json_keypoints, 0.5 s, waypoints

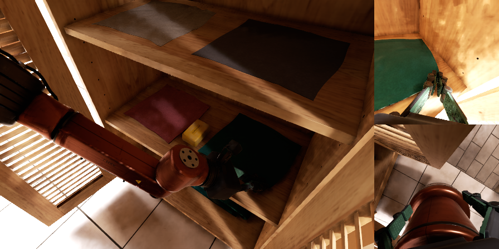R 267 -54 20, 0 0 -100, 0 -100 0, 138. L 576 305 24, 81 2 -58, 2 -100 0, 4. Camera 346 69 550, 10 68 -73, 99 -17 -2
{"right": {"points": [267.1, -54.0, 140.3, 266.6, 25.2, 20.4, 266.6, -132.8, 20.2]}, "left": {"points": [478.7, 303.0, 93.9, 576.4, 293.0, 24.0, 575.8, 317.2, 23.9]}}

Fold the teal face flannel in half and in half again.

{"right": {"points": [267.2, -54.0, 140.2, 266.7, 25.2, 20.3, 266.7, -132.8, 20.1]}, "left": {"points": [478.5, 303.5, 91.1, 575.8, 296.0, 20.6, 575.4, 315.9, 20.6]}}
